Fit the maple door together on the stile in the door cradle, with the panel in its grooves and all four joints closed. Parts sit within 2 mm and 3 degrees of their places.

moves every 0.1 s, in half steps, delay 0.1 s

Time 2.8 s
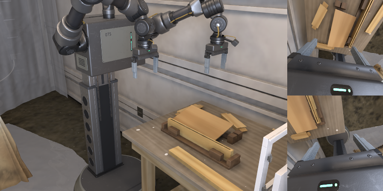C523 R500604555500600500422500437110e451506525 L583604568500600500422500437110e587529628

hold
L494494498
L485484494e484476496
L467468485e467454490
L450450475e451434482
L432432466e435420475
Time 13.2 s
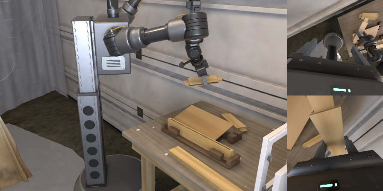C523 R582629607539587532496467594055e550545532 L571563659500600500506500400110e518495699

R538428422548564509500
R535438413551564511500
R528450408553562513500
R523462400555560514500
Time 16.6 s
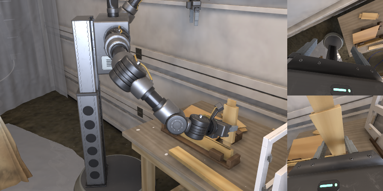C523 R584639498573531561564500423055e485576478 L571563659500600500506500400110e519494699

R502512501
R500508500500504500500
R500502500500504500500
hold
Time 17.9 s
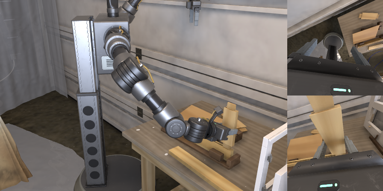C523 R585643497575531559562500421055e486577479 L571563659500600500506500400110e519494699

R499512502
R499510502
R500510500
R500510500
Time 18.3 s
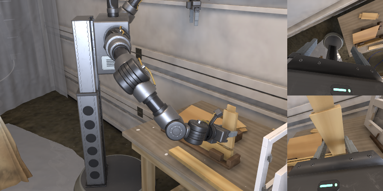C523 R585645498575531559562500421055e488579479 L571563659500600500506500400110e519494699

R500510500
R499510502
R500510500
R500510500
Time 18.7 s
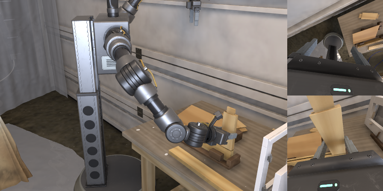C523 R585648498575531559562500421055e489580480 L571563659500600500506500400110e519494699

R500508500
hold
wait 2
R500500500500500500500
hold
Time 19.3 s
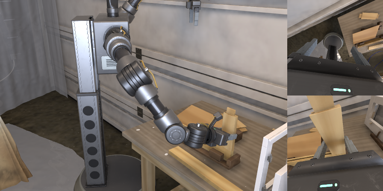C523 R585648497575531559562500421055e490581480 L571563659500600500506500400110e519494699

hold
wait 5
R500500500500500500524
hold
hold
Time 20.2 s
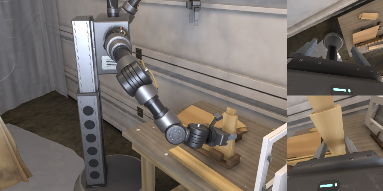C523 R585648497575531559562500421055e490581480 L571563659500600500506500400110e519494699

hold
hold
hold
hold
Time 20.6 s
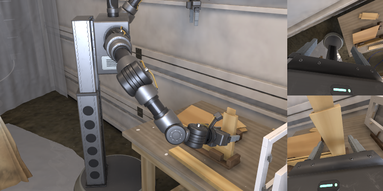C523 R585648497575531559562500421079e490581480 L571563659500600500506500400110e519494699

hold
hold
hold
hold
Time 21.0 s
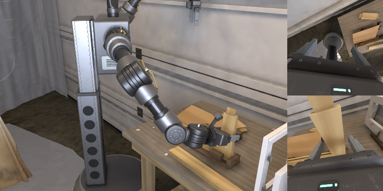C523 R585648497575531559562500421079e490581480 L571563659500600500506500400110e519494699

hold
R489500494
R479498488499500502500
R464490482497500501500
R451478482493498502505
R438466496487496501500
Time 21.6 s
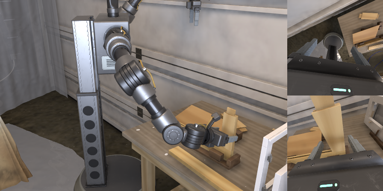C523 R581648495575532558562500421079e487580479 L571563659500600500506500400110e519494699

R428456520479494505500
R426450555469490508500
R428448584460484510500
R436454606453480512500
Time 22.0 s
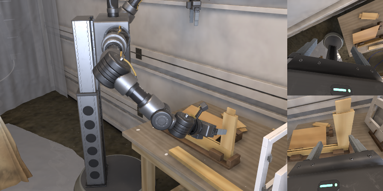C523 R568640498572541556564491424084e468570476 L571563659500600500506500400110e519494699

R448460615448476514500
R467474620445472516500
R486484623444468517500
R509502623445466520500
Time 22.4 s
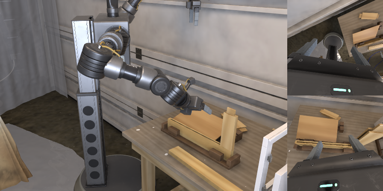C523 R558632520560564548576474440084e458564477 L571562659500600500506500400110e519494699

R532514619449466521500
R555528608454466521500
R572538604458466521500e734544565
R582548593463470520500e721530590
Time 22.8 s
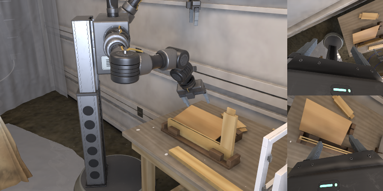C523 R562634542540585533590469470084e488571479 L571562659500600500506500400110e519494699

R591552588467472520500e699506607
R596558579471474519500e672484616
R601558572474474518500e653470628 Le500500500
R605562563477476517500e631486635
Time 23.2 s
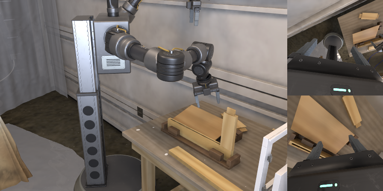C523 R576643557525595521597476492084e527573497 L571563659500600500506500400110e519494699

R609560558479478516500e611502642
R607570557481480516500e601512658
R604570554484480515500e587504672
R594566544487484512500e569514669
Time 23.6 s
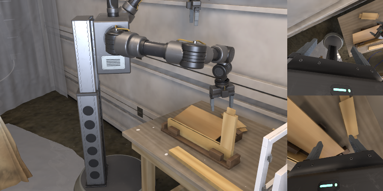C523 R599657570509599508599490513084e550572525 L571563659500600500506500400110e519494699

R584562534491488507500e550528662
R561562525492490505500
R544556519495492502500
R525546512
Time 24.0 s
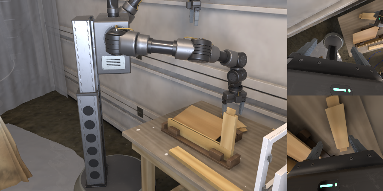C523 R613668576501600502597499523084e561577557 L571563659500600500506500400110e519494699

R513532505
R506516502
R502508501
hold
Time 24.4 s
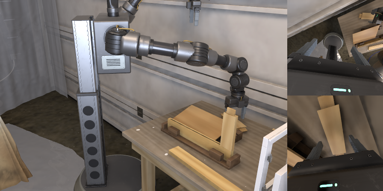C523 R618676578500600500597500525084e561584568 L571563659500600500506500400110e519494699

hold
hold
hold
R500512500
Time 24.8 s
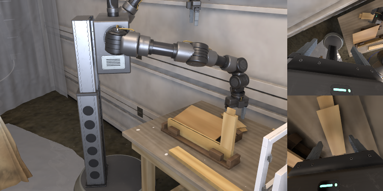C523 R618676578500600500597500525084e561584568 L571563659500600500506500400110e519494699

R500522500
R499530502
R502526501498500499460
R500520500498500499460
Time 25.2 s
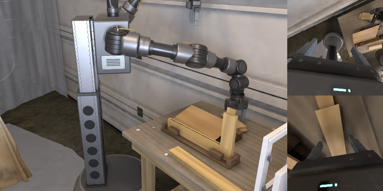C523 R618679578500600500597500525084e560587571 L571563659500600500506500400110e519494699

R500508500500500500460
R501502498
R500502500500500500465
hold
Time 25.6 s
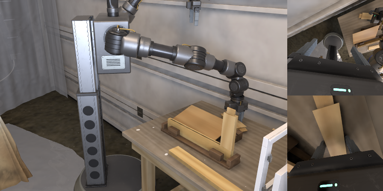C523 R618682578500600500597500525056e560590573 L571563659500600500506500400110e519494699

hold
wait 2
R500490500
R498478499
R499456497503502499500
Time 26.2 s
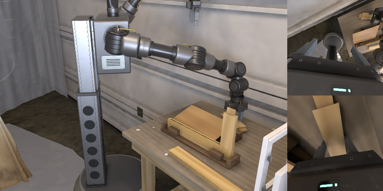C523 R618681578500600500597500525055e560589573 L571563659500600500506500400110e519494699

R494438493506506496500
R490422488513514488500
R484412481520520480500
R476410474531528473500e441482300
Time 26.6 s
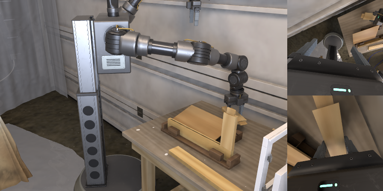C523 R617672577504600503598496521055e560580557 L571563659500600500506500400110e519494699

R469408469541536466500e412512296
R458410463548542463500e386528303
R448406461555544463500
R432416464560540465500
